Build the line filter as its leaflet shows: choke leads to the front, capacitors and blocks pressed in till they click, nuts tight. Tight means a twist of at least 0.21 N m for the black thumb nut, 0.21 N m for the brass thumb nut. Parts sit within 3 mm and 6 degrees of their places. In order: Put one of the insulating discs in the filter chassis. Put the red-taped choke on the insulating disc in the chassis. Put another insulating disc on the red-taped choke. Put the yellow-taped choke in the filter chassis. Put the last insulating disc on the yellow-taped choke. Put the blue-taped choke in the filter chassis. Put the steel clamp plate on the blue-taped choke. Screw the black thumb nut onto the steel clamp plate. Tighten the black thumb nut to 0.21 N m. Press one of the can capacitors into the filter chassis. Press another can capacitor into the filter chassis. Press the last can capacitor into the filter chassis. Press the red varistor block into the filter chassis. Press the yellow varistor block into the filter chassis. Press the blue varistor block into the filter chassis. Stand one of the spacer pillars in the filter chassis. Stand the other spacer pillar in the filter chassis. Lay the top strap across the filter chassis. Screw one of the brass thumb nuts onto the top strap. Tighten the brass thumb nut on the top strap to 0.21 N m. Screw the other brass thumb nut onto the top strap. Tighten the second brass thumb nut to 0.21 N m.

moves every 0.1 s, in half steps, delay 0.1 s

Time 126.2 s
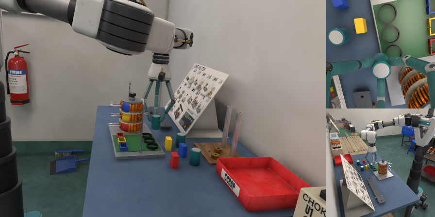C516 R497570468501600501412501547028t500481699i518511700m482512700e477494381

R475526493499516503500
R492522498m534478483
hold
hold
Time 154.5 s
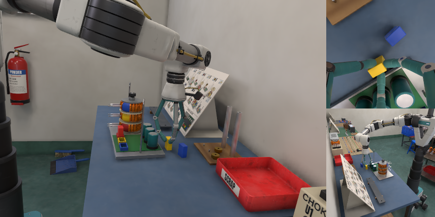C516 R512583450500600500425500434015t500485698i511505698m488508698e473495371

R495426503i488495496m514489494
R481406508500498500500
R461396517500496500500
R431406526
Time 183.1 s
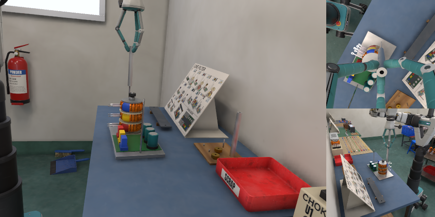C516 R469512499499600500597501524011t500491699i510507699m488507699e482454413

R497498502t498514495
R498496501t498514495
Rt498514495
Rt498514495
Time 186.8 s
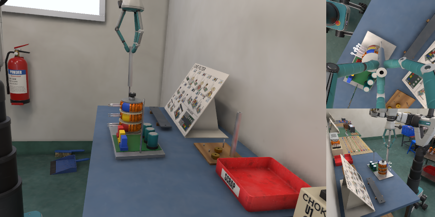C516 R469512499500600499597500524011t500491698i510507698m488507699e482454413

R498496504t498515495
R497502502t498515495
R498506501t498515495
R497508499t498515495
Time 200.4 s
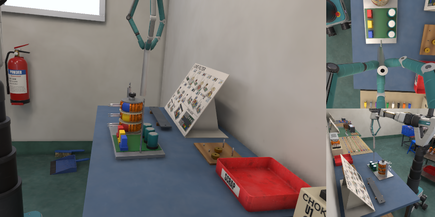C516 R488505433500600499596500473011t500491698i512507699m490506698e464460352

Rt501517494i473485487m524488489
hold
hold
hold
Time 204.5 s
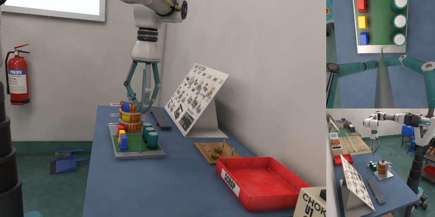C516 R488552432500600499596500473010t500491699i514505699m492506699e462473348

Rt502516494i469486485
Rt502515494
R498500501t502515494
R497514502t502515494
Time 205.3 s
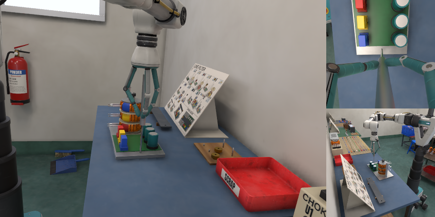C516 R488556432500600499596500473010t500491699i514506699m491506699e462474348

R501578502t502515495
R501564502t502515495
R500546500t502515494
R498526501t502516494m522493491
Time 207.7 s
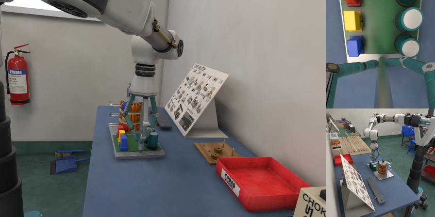C516 R488577432500600499596500473012t500490699i513507699m490506699e464479351

Ri495498499m502501499
Rt500502500
Ri496498499m501501500
hold
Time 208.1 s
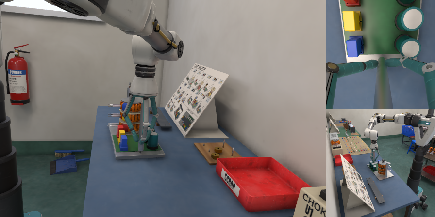C516 R488578432500600499596500473014t500489700i513508699m489507699e464479351

Rt500502499i497498499
hold
R498498501t500501500i499499500m501500500
Rt500500501i499500500m500499500
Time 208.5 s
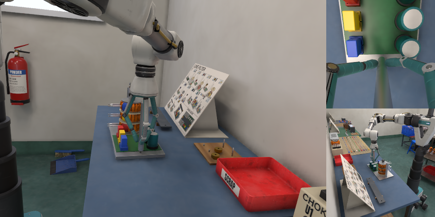C516 R488578432500600499596500473014t500488700i513508699m488507699e464479351

R498500501t500499500i501501500m499501500
Rt500499500i501501500m498501500
R496490501t500498500i502501500m498502500
R496474501t500497500i503502500m497502500
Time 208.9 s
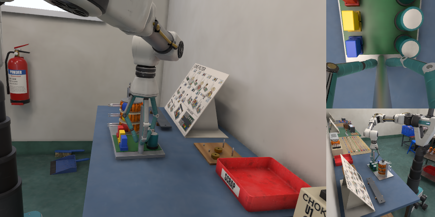C516 R488578432500600499596500473018t500487700i514509700m487508700e464479351

R496454501t500493499i504502500m496502500
R497436499t500495499i502501500m498501500
R497420499i500499500m499500500
R498408501i499499500
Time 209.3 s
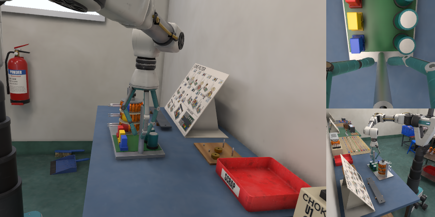C516 R488571432500600499596500473027t500480700i518511700m483510700e463478350

R497408499
R494414499
R493434500
R494460502
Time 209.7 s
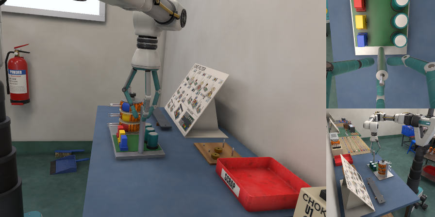C516 R488556432500600500596500473026t500480700i517510700m483510700e462474348

hold
hold
R497496499
hold
Rt500498500i502501500m498501500
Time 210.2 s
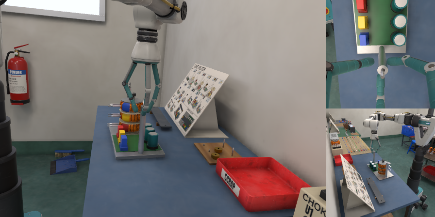C516 R488553432500600499596500473026t500480700i517510700m483510700e462473348

R497492502t500492500i507504500m493504500
R499488503t500487500i511507500m488507500
R499480503t500484500i514508500m486508500
R499476503t500484500i515509500m485509500
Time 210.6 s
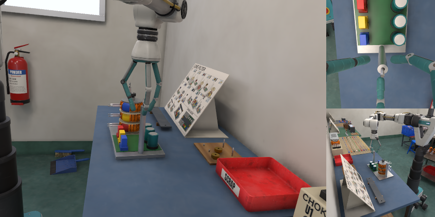C516 R488552432500600499596500473048t500469700i526515700m474515700e462473348

R502472510t500484500i515509500m485509500
R510468522500496500500t500487500i513507500m487507500
R526468545500490500500t500492500
R541472569500484500500e544486560
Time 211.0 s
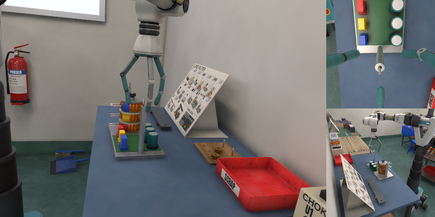C516 R489548434500600499597500474088t500449700i544525700m456525700e463472349

R552474593500478500500e555482583
R555476608500476500500
R551484618500476500500
R541498625502478499500
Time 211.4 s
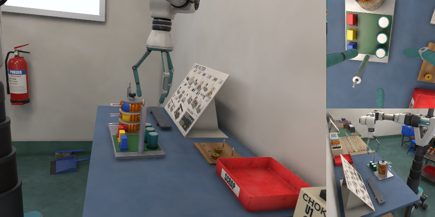C516 R498544449499600499599501486092t500448700i546526700m454526700e471470362

R525518631501484497500
R513534635501488497500
R505546633501490497500
R500550634502492499500
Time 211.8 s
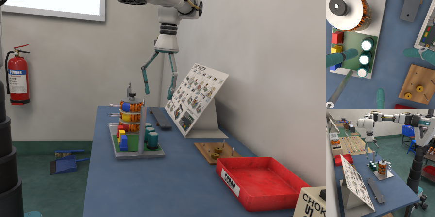C516 R503547470499600499600501495092t500448700i546526700m454526700e480470383

R501552631502492499500
R502554633502494499500e510524622
R503556627501494497500
R501556624501494497500
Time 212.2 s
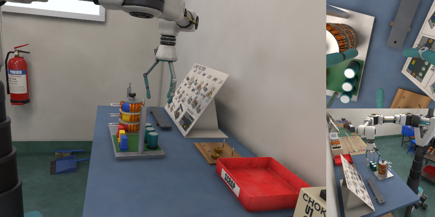C516 R504556492499600499600501500092t500448700i546526700m454526700e484474404

R498556623501492497500
R496554624503492498500
R496554627503492498500
R499554625502490499500
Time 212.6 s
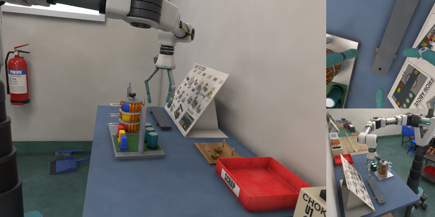C516 R504565510499600499600501503092t500448700i546526700m454526700e482479426

R502558615502482499500
R504562600501474497500
R502564567501476497500
R502558538501482497500
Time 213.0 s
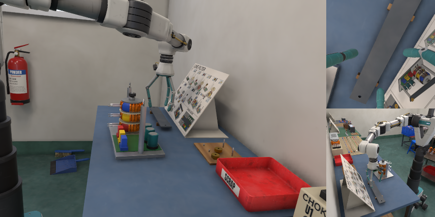C516 R505576532499600499599501514092t500448700i546526700m454526700e475486448

R503540515
R501520504
hold
R497498499502500499500
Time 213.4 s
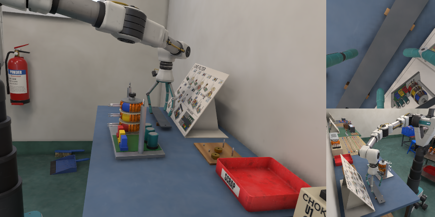C516 R506583535499600499598501520092t500448700i546526700m454526700e470491456

hold
hold
hold
R498508501
R500520500
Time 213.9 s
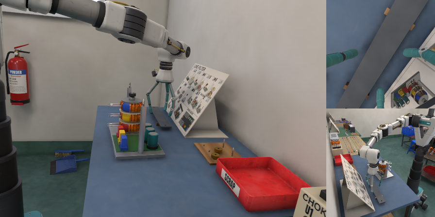C516 R506583535500600499598500520092t500448700i546526700m454526700e471491455

R499526498
R498522497
R496514498
hold
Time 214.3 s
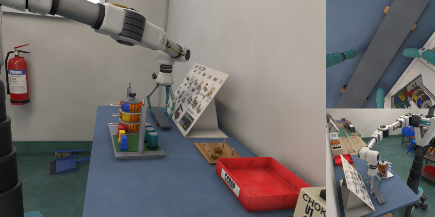C516 R506587535500600499598500520092t500448700i546526700m454526700e470493456

hold
hold
hold
R497498499t500505500i495498500m505498500
R497500499t500511500i490495500m510495500
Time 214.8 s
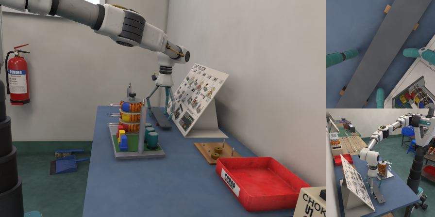C516 R506588535500600499598500520092t500448700i546526700m455526700e469493456

Rt500512500i490494500m510494500
Rt500512500i490494500m510494500
Rt500512500i489494500m511494500
Rt500502499i497498499m503498499
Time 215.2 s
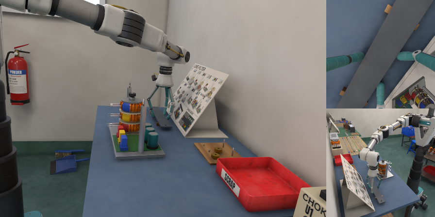C516 R506588535500600499598500520067t500460700i535520700m465520700e469494456

Rt500505498i495495498m505495498
Rt500510497i491492497m509492497
Rm508492498
R497496499t500515498i490491498m510491498
Ri492490498m508490498
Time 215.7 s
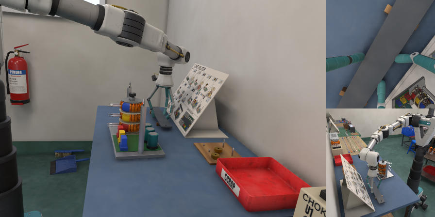C516 R506588535500600499598500520057t500462699i527518699m472518699e469494456

Rt500513498i494490498m507490498
R497494499
R496490501
R493476497i495489498m505489498
R492458491
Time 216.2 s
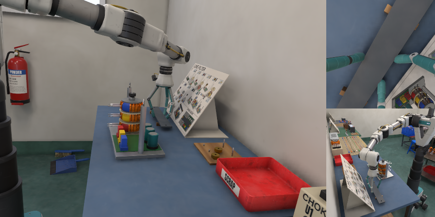C516 R506588535500600499598500520056t500462699i527518699m473518699e469494456

R486440469
R477426443
R471416420i496490498m504489498
R468410408
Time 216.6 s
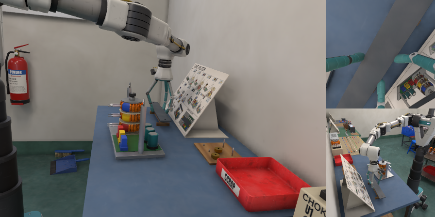C516 R504579529500600499598500520056t500461699i528517699m473517699e474489448

R465402400
R461398395i497489499m503490499
R457400393
R456406394
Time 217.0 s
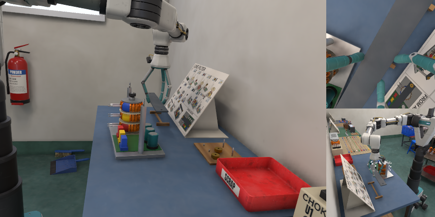C516 R499563513501600500598499520056t500461699i528517699m472517699e482480428

R456410392498498501500
R457410389
R453414384
R452418382498498504500e488462381
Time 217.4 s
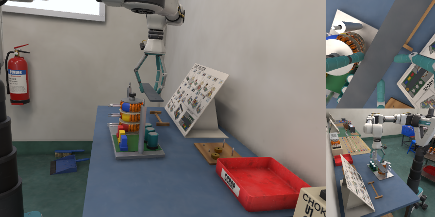C516 R493551497501600500598499521056t500461699i528517699m472517699e484472408

R455424383498496504500
R458432388497496502500
R463456401498492501500
R467482418498490501500
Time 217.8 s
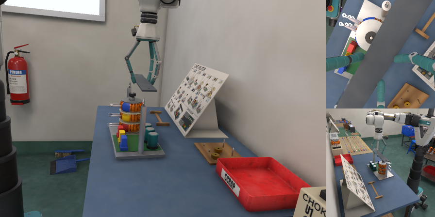C516 R485537475501600500597499523056t500461699i528516699m472517699e481466388

R476510448
R485524474
R493522493
R496512501
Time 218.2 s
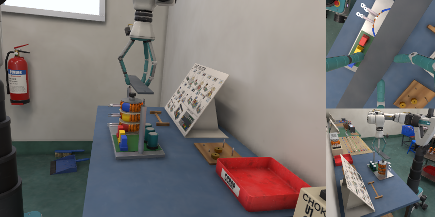C516 R482539466500600500596500527056t500461699i528516699m472517699e478467378

R496502501498500501500
R496498501
hold
hold
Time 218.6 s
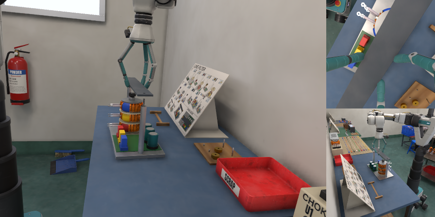C516 R482540466500600499596500527056t500461699i528516699m473517699e478467378

hold
R498500504
R498504504
R498508504
R497510502
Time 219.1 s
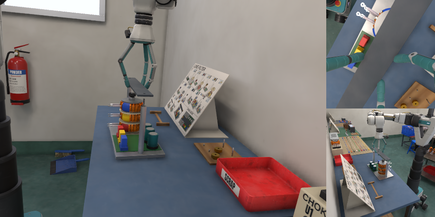C516 R482540466500600499596501527056t500461699i528516699m473517699e479468378

R497512502
R496510501
R497510499
R497508499
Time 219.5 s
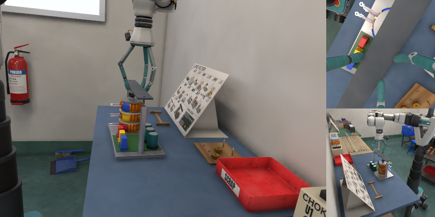C516 R482543466500600499596501527056t500461699i528516699m473517699e479469378

R497508499
R496508501
R496510501
R496510501
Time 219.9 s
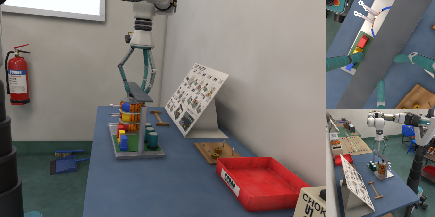C516 R482545466500600499596501527056t500461699i528516699m473517699e479469378

R497512502
R497512502
R498510504
R499508503
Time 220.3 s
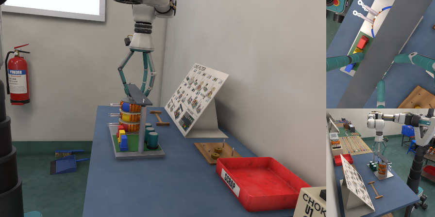C516 R482547466500600499596501527056t500461699i528516699m473517699e479471378

hold
hold
hold
R496500501t500507499i499495499m501495499
